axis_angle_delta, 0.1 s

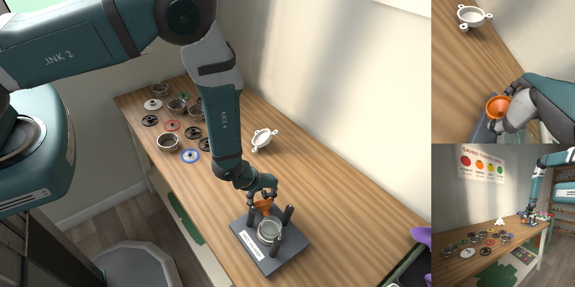R 562 -141 50, 0 -22 -98, 100 1 0, 36, tips 15 10 124, 15 78 125, 6 43 68. Camera 259 -436 718, 30 62 -72, 90 -43 0

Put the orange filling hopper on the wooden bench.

gripper: 2.1; thumb: 0.1 0.6 0.0; index: 0.1 -0.6 -0.1; middle: 0.0 0.0 -0.3
